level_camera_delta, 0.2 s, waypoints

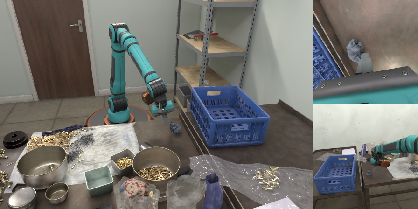R 61 694 1073, 25 97 4, -96 26 -14, 0. Camera 1511, 0 47 88, 100 -1 0

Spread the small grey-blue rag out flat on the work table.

R505529501500500500501
